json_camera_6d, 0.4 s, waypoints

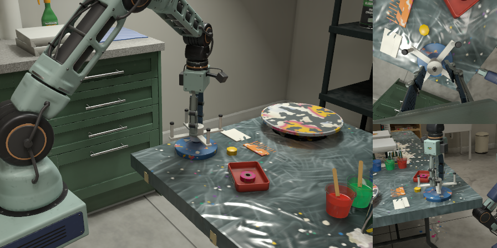R 31 2 1243, 0 91 41, -26 39 -88, 60. Camera 592, 1 -91 -40
{"arm": {"position": [0.031, 0.002, 1.243], "rotation": [0.967, 0.107, -0.232, -0.255, 0.392, -0.884], "gripper": 0.060}}

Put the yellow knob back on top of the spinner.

{"arm": {"position": [0.060, -0.039, 1.218], "rotation": [0.973, 0.101, -0.208, -0.231, 0.395, -0.889], "gripper": 0.050}}
